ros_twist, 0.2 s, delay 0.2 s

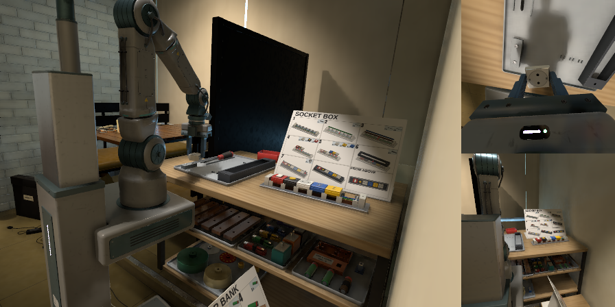R 323 50 80, 0 0 -100, 37 -93 0, 48. Base. Camera -367 -729 323, 74 64 -22, 66 -75 5

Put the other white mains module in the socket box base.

twist: {linear: {x: 0.047, y: -0.187, z: 0.000}, angular: {x: 0.01, y: 0.01, z: -0.61}}
gripper: {position: 0.038}
cmd_vel: {linear: {x: 0.000, y: 0.000}, angular: {z: 0.00}}
